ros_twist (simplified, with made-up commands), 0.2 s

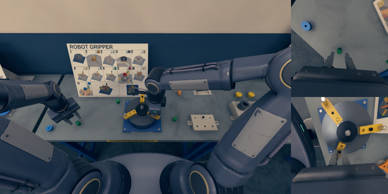R 343 -40 102, 0 0 -100, 100 -7 0, 13. L 326 353 60, 0 0 -100, 70 -71 0, 35. Base. Head 0 54. Camera 45 1 646, 58 0 -81, 0 -100 0

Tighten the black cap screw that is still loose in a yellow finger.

right_twist: {linear: {x: -0.001, y: -0.002, z: 0.004}, angular: {x: -0.01, y: 0.00, z: 2.07}}
right_gripper: {position: 0.013}
left_twist: {linear: {x: 0.000, y: 0.000, z: 0.000}, angular: {x: 0.00, y: 0.00, z: 0.00}}
left_gripper: {position: 0.035}
cmd_vel: {linear: {x: 0.000, y: 0.000}, angular: {z: 0.00}}
head: {pan: 0.00, tilt: 0.00}
